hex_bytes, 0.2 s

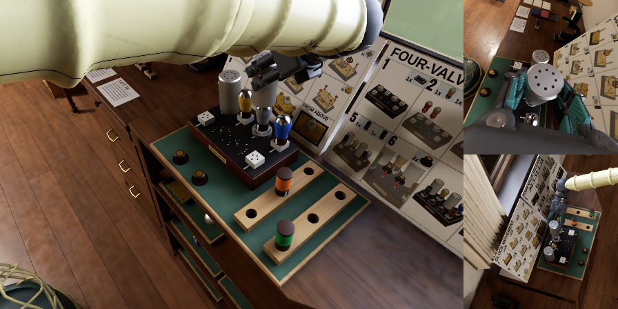R 72 361 572, -39 71 59, 84 1 55, 54. Camera 596, -1 73 68, 100 1 0

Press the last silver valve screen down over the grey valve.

73A8328DC8158008319A4
